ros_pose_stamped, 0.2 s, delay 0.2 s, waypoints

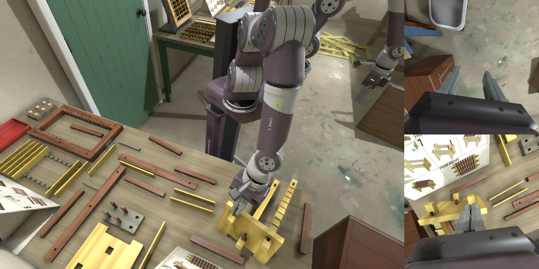R 306 -443 216, 0 -31 -95, -98 -18 6, 7. L 335 330 272, 0 0 -100, 1 100 0, 54. Base. Camera 418 -702 845, -49 45 -75, 66 75 2
right_pose: {position: {x: 0.3058, y: -0.4434, z: 0.2161}, orientation: {x: 0.762, y: -0.629, z: 0.099, w: 0.121}}
right_gripper: {position: 0.0068}
left_pose: {position: {x: 0.3351, y: 0.3296, z: 0.2717}, orientation: {x: 0.003, y: 1.000, z: 0.002, w: 0.001}}
left_gripper: {position: 0.0541}
base: {forward: 0.0000, left: 0.0000, turn_left: 0.000}

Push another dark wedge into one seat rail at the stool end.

right_pose: {position: {x: 0.3005, y: -0.4451, z: 0.2096}, orientation: {x: 0.762, y: -0.629, z: 0.116, w: 0.100}}
right_gripper: {position: 0.0003}
left_pose: {position: {x: 0.3343, y: 0.3294, z: 0.2720}, orientation: {x: 0.005, y: 1.000, z: 0.001, w: 0.001}}
base: {forward: 0.0004, left: -0.0004, turn_left: 0.001}
